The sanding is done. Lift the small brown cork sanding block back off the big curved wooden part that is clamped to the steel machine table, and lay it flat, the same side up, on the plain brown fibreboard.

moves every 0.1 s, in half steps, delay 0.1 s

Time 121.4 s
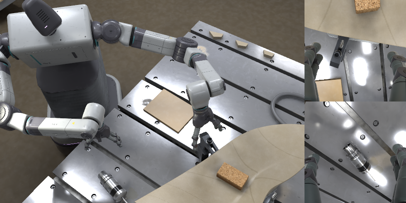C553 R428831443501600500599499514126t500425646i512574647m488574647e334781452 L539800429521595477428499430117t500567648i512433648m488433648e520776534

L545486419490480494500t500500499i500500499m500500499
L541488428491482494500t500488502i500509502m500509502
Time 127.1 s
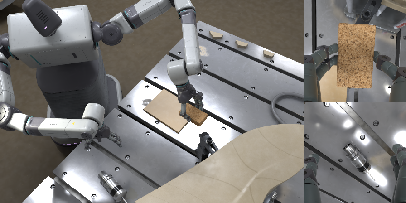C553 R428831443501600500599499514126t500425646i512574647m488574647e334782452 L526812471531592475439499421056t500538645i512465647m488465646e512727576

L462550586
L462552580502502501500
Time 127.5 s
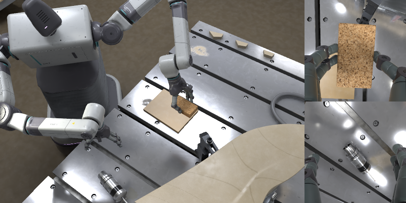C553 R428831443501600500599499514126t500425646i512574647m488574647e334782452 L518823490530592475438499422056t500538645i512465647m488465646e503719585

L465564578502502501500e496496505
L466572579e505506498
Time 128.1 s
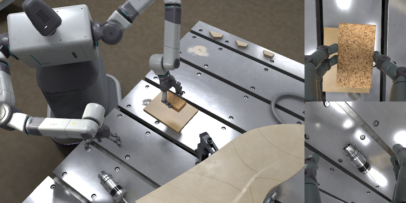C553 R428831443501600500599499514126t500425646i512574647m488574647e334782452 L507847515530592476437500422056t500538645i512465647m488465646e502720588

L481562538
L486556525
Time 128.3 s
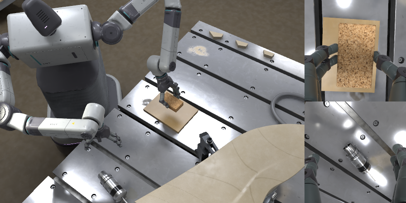C553 R428831443501600500599499514126t500425646i512574647m488574647e334781452 L504855520530592476437500422056t500538645i512465647m488465646e505725589

L491550516
L494542509
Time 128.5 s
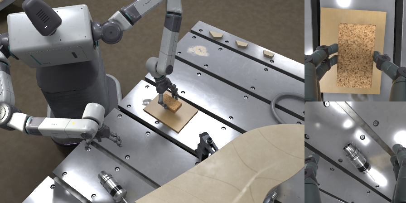C553 R428831443501600500599499514126t500425646i512574647m488574647e334782452 L503861523530592476437500422056t500538645i512465647m488465646e508730587

L497530503
L498522499
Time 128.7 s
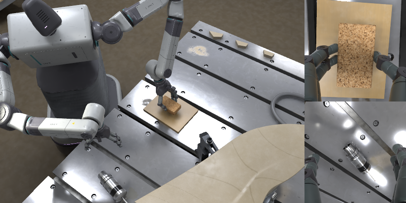C553 R428831443501600500599499514126t500425646i512574647m488574647e334782452 L502867524530592476437500422056t500538645i512465647m488465646e511734585

L500512500
L499504502
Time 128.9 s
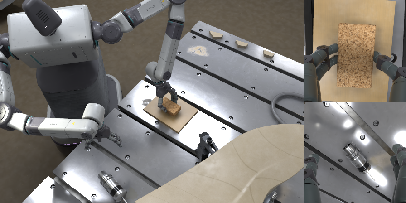C553 R428831443501600500599499514126t500425646i512574647m488574647e334782452 L502870523530592476437500422056t500538645i512465647m488465646e513737584

hold
hold
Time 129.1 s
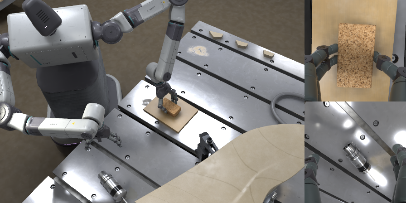C553 R428831443501600500599499514126t500425646i512574647m488574647e334782452 L502871523530593477437500422056t500538645i512465647m488465646e513738583

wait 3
L500496500
hold
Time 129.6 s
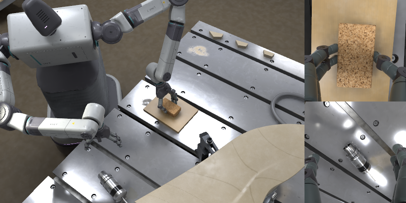C553 R428831443501600500599499514126t500425646i512574647m488574647e334782452 L502871523530593477437500422056t500538645i512465647m488465646e513738583

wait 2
L499498502
L499502502
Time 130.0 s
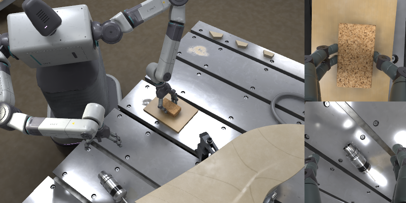C553 R428831443501600500599499514126t500425646i512574647m488574647e334782452 L502871523530593477437501422056t500538645i512465647m488465646e513738583

L499504502
L499504502
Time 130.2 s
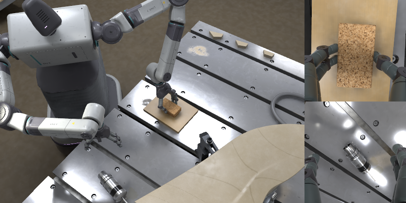C553 R428831443501600500599499514126t500425646i512574647m488574647e334782452 L502871523530593477437500422056t500538645i512465647m488465646e513738583

L497504503
L497502501
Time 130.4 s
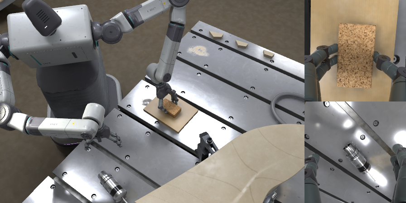C553 R428831443501600500599499514126t500425646i512574647m488574647e334782452 L502872523530593477437500422056t500538645i512465647m488465646e514739583

L499502502
L499502502
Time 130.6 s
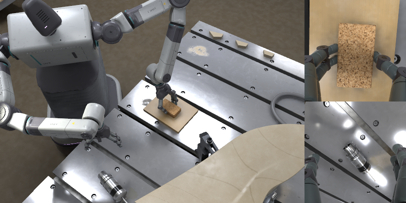C553 R428831443501600500599499514126t500425646i512574647m488574647e334782452 L502873523530593477437500422056t500538645i512465647m488465646e514739582

L499496502
hold
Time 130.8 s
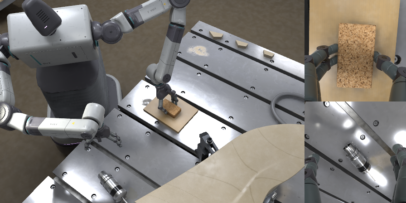C553 R428831443501600500599499514126t500425646i512574647m488574647e334781452 L502873523530592477437501422056t500538645i512465646m488465646e514740582

hold
hold
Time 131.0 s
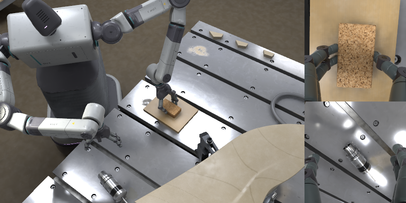C553 R428831443501600500599499514126t500425646i512574647m488574647e334782452 L502873523530593477437501422056t500538645i512465646m488465646e514739582

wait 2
Lt500478495i500517497m500517497
Lt500492499i500507499m500506499
Lt500501500i500499500m500499500
Lt500501500i500499500m500499500
Lt500501500i500498500m500499500
Lt500502500i500498500m500498500
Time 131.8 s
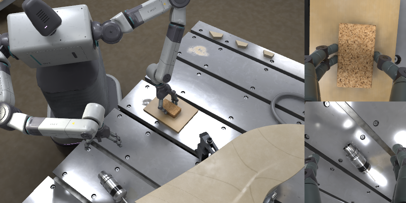C553 R428831443501600500599499514126t500425646i512574647m488574647e334782452 L502873523530593477437501422060t500540645i512463647m488463646e514739582

Lt500504500i500494500m500495500
Lt500509500i500491500m500490500
Lt500507500m500492500
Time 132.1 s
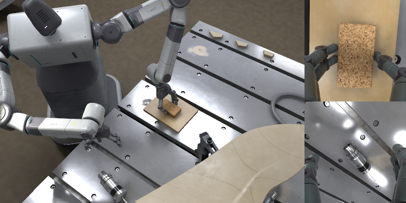C553 R428831443501600500599499514126t500425646i512574647m488574647e334782452 L502873523530593477437501422064t500542645i512461647m488461646e514739582

Lt500504500
hold
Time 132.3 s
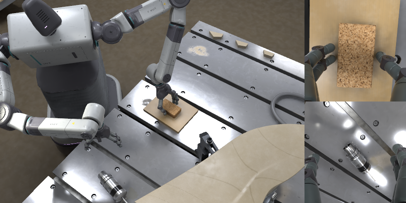C553 R428831443501600500599499514126t500425646i512574647m488574647e334782452 L502873523530593477437500422076t500548645i512455647m488455646e514739582

hold
L499496502t500501500i500498500m500498500
L497482501t500506500i500493500m500493500
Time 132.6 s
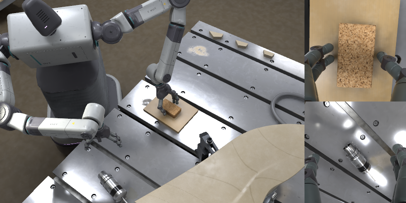C553 R428831443501600500599499514126t500425646i512574647m488574647e334782452 L502873523530593477437500422078t500548645i512454647m488453646e514739582

L498464499502502501500t500501500i500498500m500498500
L508440497506500507500t500505500i500494500m500494500
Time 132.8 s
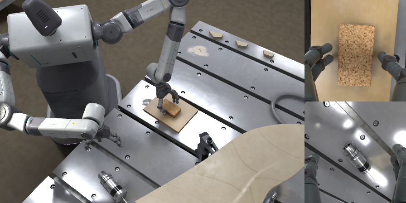C553 R428831443501600500599499514126t500425646i512574647m488574647e334782452 L502871523530593477437501422084t500551646i512450647m488450647e514738583

L520422493510500513500t500506500i500494500m500494500
L530424488513500516500m500495500
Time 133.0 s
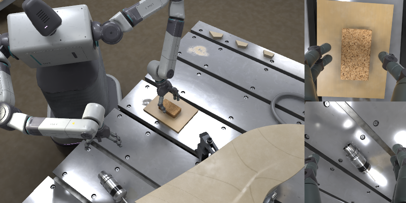C553 R428831443501600500599499514126t500425646i512574647m488574647e334782452 L504864523527594480437501422088t500553646i512448647m488448647e511732584

L536438486516500519500t500503500e478428463
L538448485515500521500i500499500e483454472
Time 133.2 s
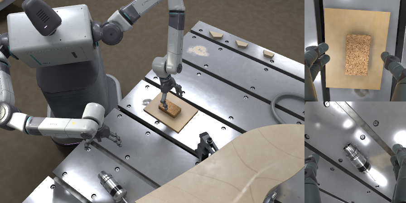C553 R428831443501600500599499514126t500425646i512574647m488574647e334781452 L507856522521597485437502422095t500557646i512444647m488445647e507722583

L542454482515500521500e493480486
L536464484515500521500e506506496
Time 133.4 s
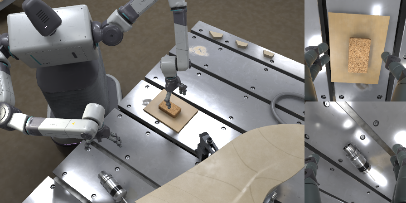C553 R428831443501600500599499514126t500425646i512574647m488574647e334782452 L511851520513599492437502422095t500557646i512444647m488445647e504716580

L527474487514500519500
L516484491507500514500
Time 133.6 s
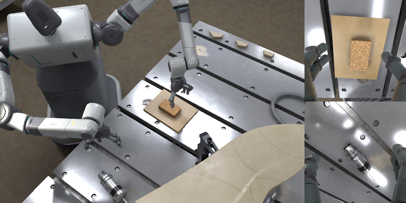C553 R428831443501600500599499514126t500425646i512574647m488574647e334781452 L515847518506600498437502422095t500557646i512444647m488445647e504715580

L505492498503500508500
hold
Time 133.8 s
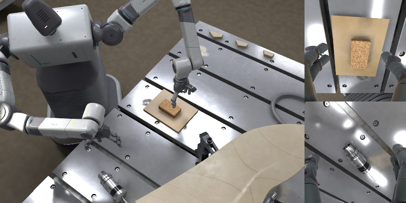C553 R428831443501600500599499514126t500425646i512574647m488574647e334781452 L517846517501600500437501422095t500557646i512444647m488445647e505717580

L497496501
hold
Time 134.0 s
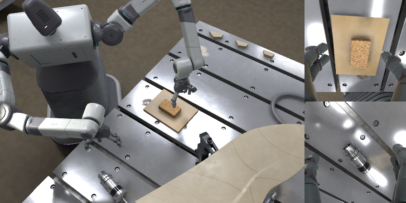C553 R428831443501600500599499514126t500425646i512574647m488574647e334781452 L517846518500600501437501422095t500557646i512444647m488445647e505718580

hold
L499496502
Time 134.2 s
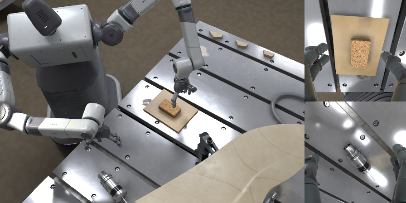C553 R428831443501600500599499514126t500425646i512574647m488574647e334781452 L517846517500600501437501422095t500557646i512444647m488445647e505718580

hold
hold
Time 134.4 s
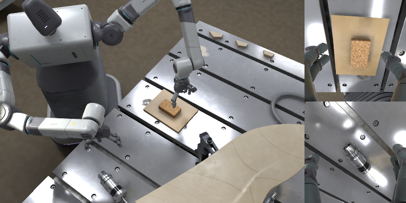C553 R428831443501600500599499514126t500425646i512574647m488574647e334781452 L517846518500600501437501422095t500557646i512444647m488445647e505718580

hold
hold
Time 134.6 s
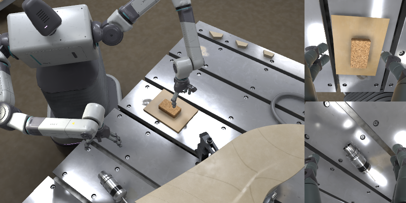C553 R428831443501600500599499514126t500425646i512574647m488574647e334781452 L517846518500600501437501422095t500557646i512444647m488445647e505717580

done
